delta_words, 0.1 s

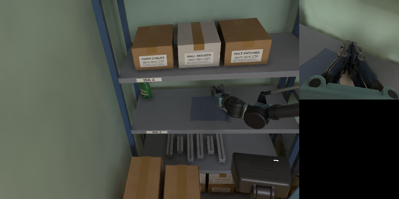R 273 850 1099, -21 25 95, 98 0 22, 3. Camera 958, -8 62 78, 99 12 0

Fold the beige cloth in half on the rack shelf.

R left 34 near 10 ccw 7 close 3
